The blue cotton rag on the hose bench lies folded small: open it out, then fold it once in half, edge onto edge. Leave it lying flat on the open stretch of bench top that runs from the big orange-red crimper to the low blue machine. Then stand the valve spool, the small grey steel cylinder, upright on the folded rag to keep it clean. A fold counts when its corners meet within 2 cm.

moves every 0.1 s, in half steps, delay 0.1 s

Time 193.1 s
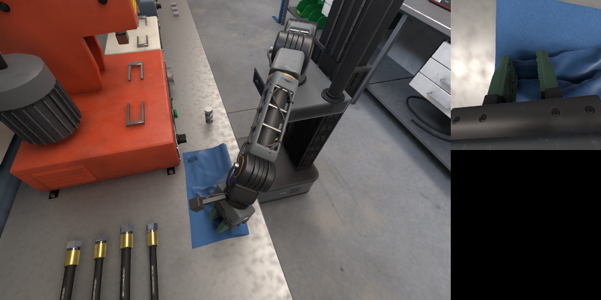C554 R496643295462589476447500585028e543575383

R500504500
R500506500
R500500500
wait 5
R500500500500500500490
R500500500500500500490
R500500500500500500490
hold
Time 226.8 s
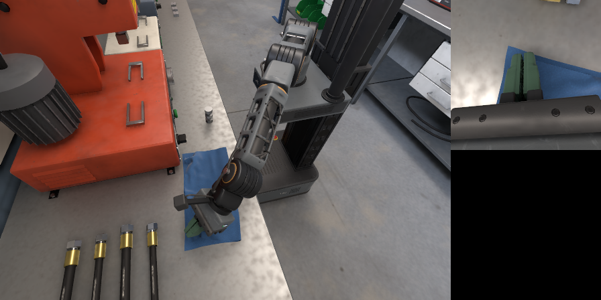C554 R479641288441571462447501585002e540583382

R500504500
hold
R500504500
hold
R500504500
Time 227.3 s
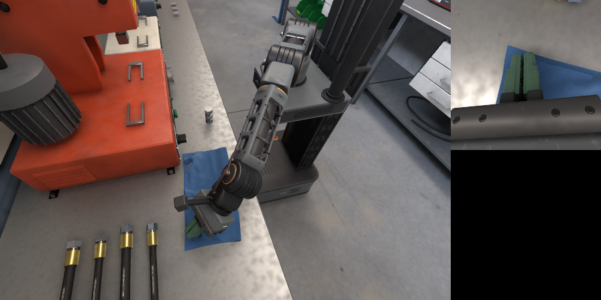C554 R480642287441571462447501585002e540584382

R501504502
hold
R500502500
R500502500
R498504501
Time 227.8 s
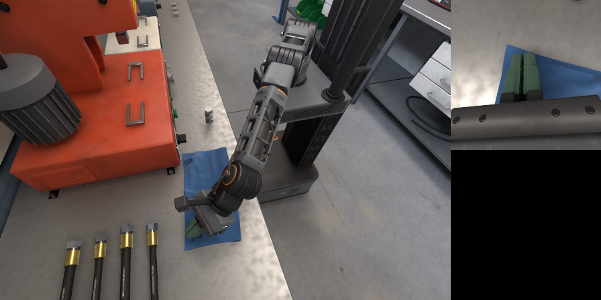C554 R480642288441571462447501585002e540584382

R498504501
R500506500
R500500500
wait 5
R499500498501500502514
R500500497501500502525
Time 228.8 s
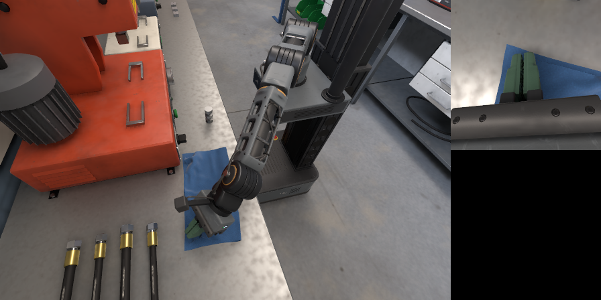C554 R480642288441571462447501585002e540584382

R501500494
R500500493498500501532
hold
R499500496
hold
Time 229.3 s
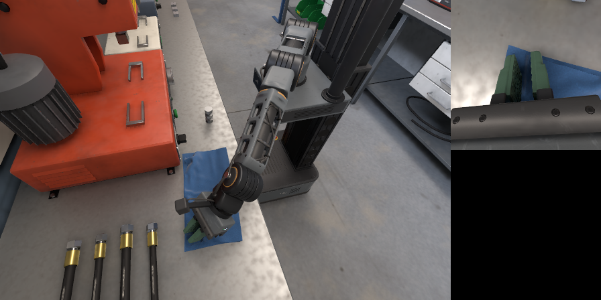C554 R480642286440570462447500585020e540586382

hold
hold
hold
R500486503
R501472509500500497506
R506466525
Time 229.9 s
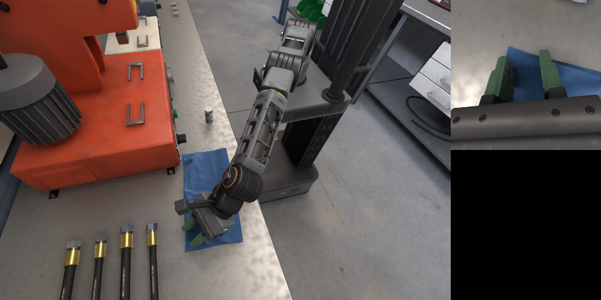C554 R480642286440570462447500585034e540586382

R512470545502500496525
R516482565506498491500
R516496579510498486530
R515502585511498485500
R515504585510498486516
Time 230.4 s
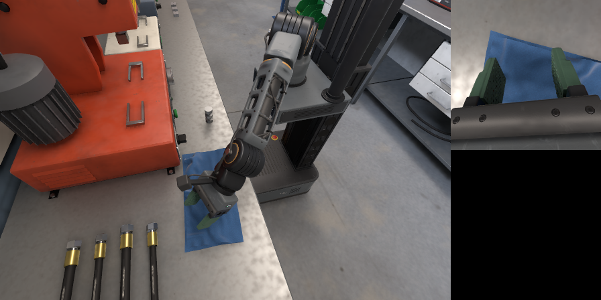C554 R483636300445575464446501584064e541564389

R514514568508500490500
R509524547
R503520525503500498500
hold
hold
